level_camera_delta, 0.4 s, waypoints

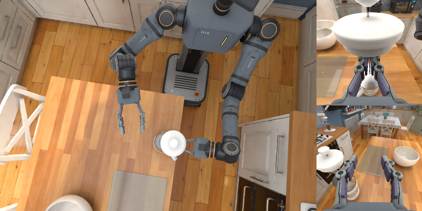R -91 725 45, 9 26 -96, -100 0 -10, 58. L 61 850 -8, -95 26 15, 16 0 99, 4. Camera 2062, 0 98 18, 100 0 0

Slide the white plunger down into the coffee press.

R500500500500500500500 L476506501500500500496
